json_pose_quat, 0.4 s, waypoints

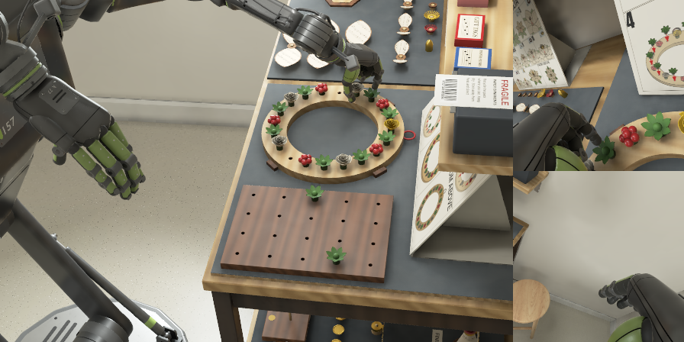R 446 -228 499, 0 0 -100, 100 0 0, 96, tips 15 -12 123, 21 106 124, 4 106 125, -13 107 122, -28 104 102. L 518 550 67, 3 4 -100, -52 -85 -5, 30, tips 15 -15 124, 16 -78 125, 6 -43 74, -10 -40 66, -21 -39 59. Base. Camera 1036 -837 1217, -37 63 -68, 90 43 -9
{"right": {"position": [0.446, -0.228, 0.499], "rotation": [0.001, -0.707, -0.707, 0.001], "gripper": 0.096, "thumb": [0.015, -0.012, 0.123], "index": [0.021, 0.106, 0.124], "middle": [0.004, 0.106, 0.125], "ring": [-0.013, 0.107, 0.122], "little": [-0.028, 0.104, 0.102]}, "left": {"position": [0.518, 0.550, 0.067], "rotation": [0.025, -0.963, 0.268, -0.008], "gripper": 0.030, "thumb": [0.015, -0.015, 0.124], "index": [0.016, -0.078, 0.125], "middle": [0.006, -0.043, 0.074], "ring": [-0.010, -0.040, 0.066], "little": [-0.021, -0.039, 0.059]}, "base": [0.000, 0.000, 0.000]}

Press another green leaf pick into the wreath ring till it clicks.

{"left": {"position": [0.513, 0.541, 0.058], "rotation": [0.025, -0.963, 0.268, -0.007], "middle": [0.006, -0.044, 0.074], "ring": [-0.010, -0.041, 0.066]}}
